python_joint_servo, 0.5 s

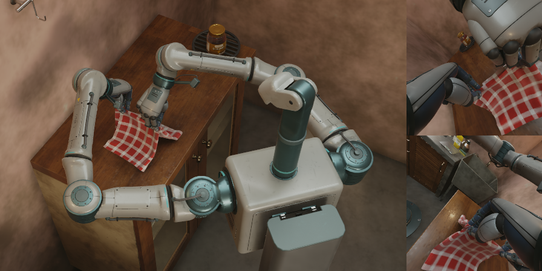R joints 99 -11 95 59 -24 -93 -36, 409 251 1028, 3 3 -100, -67 74 0, 0, tips 15 42 122, 22 56 121, 7 53 125, -8 29 64, -17 31 56. L joints 116 85 78 103 -42 -84 -7, 501 334 1029, -1 1 -100, -67 74 2, 0, tips 17 -42 123, 23 -57 122, 6 -52 124, -8 -29 64, -17 -31 56. Torso joints 775. Camera -656 421 2358, 59 -18 -79, -27 -96 1
right.servo_j([1.727, -0.186, 1.655, 1.025, -0.423, -1.626, -0.635])
right.gripper.move(0.000)
right.move_thumb(0.015, 0.042, 0.122)
right.move_index(0.022, 0.056, 0.121)
right.move_middle(0.007, 0.053, 0.125)
right.move_ring(-0.008, 0.029, 0.064)
right.move_little(-0.017, 0.031, 0.056)
left.servo_j([2.024, 1.482, 1.353, 1.791, -0.739, -1.474, -0.116])
left.gripper.move(0.000)
left.move_thumb(0.017, -0.042, 0.123)
left.move_index(0.023, -0.057, 0.122)
left.move_middle(0.006, -0.052, 0.124)
left.move_ring(-0.008, -0.029, 0.064)
left.move_little(-0.017, -0.031, 0.056)
torso.move(0.775)

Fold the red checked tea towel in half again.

right.servo_j([1.797, -0.228, 1.670, 1.010, -0.402, -1.622, -0.595])
right.move_thumb(0.019, 0.069, 0.108)
right.move_index(0.021, 0.049, 0.119)
right.move_middle(0.005, 0.036, 0.115)
right.move_ring(-0.008, 0.029, 0.063)
right.move_little(-0.016, 0.031, 0.057)
left.servo_j([2.083, 1.510, 1.384, 1.777, -0.668, -1.616, -0.061])
left.move_thumb(0.019, -0.071, 0.107)
left.move_index(0.021, -0.047, 0.119)
left.move_middle(0.004, -0.036, 0.115)
left.move_ring(-0.009, -0.029, 0.063)
left.move_little(-0.016, -0.031, 0.057)
